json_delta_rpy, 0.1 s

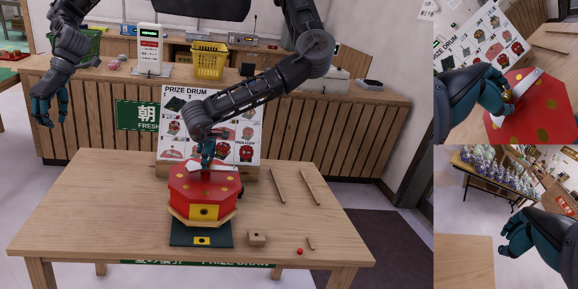R 387 -342 1142, 0 0 -100, 92 -38 0, 22, tips 15 29 124, 24 66 126, 7 65 125, -10 41 66. L 294 85 1012, 0 1 -100, 99 -15 0, 36, tips 15 -21 124, 24 -72 126, 6 -73 125, -10 -40 66. Base. Camera 1110 123 1516, -88 -1 -47, -7 99 10

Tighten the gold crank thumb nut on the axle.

{"left": {"position": {"x": 0.1, "y": 0.4, "z": -0.2}, "rotation": {"roll": 0.1, "pitch": 0.3, "yaw": 10.5}}}
